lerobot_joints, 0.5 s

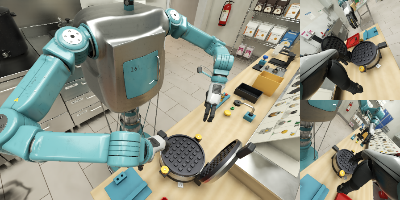R joints 59 57 -59 106 99 -69 -50, 414 -206 1005, 1 0 -100, 1 100 0, 82, tips 15 -2 124, 21 96 125, 4 96 125. L joints 55 51 -59 121 66 -64 4, 418 133 1003, 0 0 -100, -54 84 0, 82, tips 15 2 124, 21 -95 125, 4 -95 125. Torso joints 380. Base. Camera 578 -393 1495, -53 52 -67, 68 73 4
{"right_j1.pos": 58.8, "right_j2.pos": 57.3, "right_j3.pos": -59.2, "right_j4.pos": 106.5, "right_j5.pos": 99.5, "right_j6.pos": -69.4, "right_j7.pos": -49.8, "right_grip.pos": 86, "right_thumb_x.pos": 15.5, "right_thumb_y.pos": -1.8, "right_thumb_z.pos": 124.0, "right_index_x.pos": 21.2, "right_index_y.pos": 95.7, "right_index_z.pos": 125.3, "right_middle_x.pos": 4.1, "right_middle_y.pos": 95.7, "right_middle_z.pos": 124.9, "left_j1.pos": 54.6, "left_j2.pos": 50.7, "left_j3.pos": -58.8, "left_j4.pos": 120.8, "left_j5.pos": 65.8, "left_j6.pos": -63.7, "left_j7.pos": 4.1, "left_grip.pos": 86, "left_thumb_x.pos": 15.2, "left_thumb_y.pos": 1.9, "left_thumb_z.pos": 124.1, "left_index_x.pos": 21.5, "left_index_y.pos": -95.3, "left_index_z.pos": 125.3, "left_middle_x.pos": 3.8, "left_middle_y.pos": -95.3, "left_middle_z.pos": 125.0, "t1.pos": 379.6, "forward.pos": 0.0, "left.pos": 0.0, "turn_left.pos": 0.0}

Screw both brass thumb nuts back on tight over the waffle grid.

{"right_j1.pos": 58.7, "right_j2.pos": 59.8, "right_j3.pos": -58.2, "right_j4.pos": 108.4, "right_j5.pos": 100.5, "right_j6.pos": -69.4, "right_j7.pos": -48.7, "right_grip.pos": 86, "right_thumb_x.pos": 15.5, "right_thumb_y.pos": -1.9, "right_thumb_z.pos": 124.0, "right_index_x.pos": 21.2, "right_index_y.pos": 95.9, "right_index_z.pos": 125.2, "right_middle_x.pos": 4.2, "right_middle_y.pos": 96.0, "right_middle_z.pos": 124.9, "left_j1.pos": 55.4, "left_j2.pos": 52.8, "left_j3.pos": -57.9, "left_j4.pos": 120.9, "left_j5.pos": 71.1, "left_j6.pos": -63.7, "left_j7.pos": -1.5, "left_grip.pos": 86, "left_thumb_x.pos": 15.2, "left_thumb_y.pos": 2.0, "left_thumb_z.pos": 124.1, "left_index_x.pos": 21.5, "left_index_y.pos": -95.5, "left_index_z.pos": 125.2, "left_middle_x.pos": 3.8, "left_middle_y.pos": -95.6, "left_middle_z.pos": 125.0, "t1.pos": 379.5, "forward.pos": 0.0, "left.pos": 0.0, "turn_left.pos": 0.0}
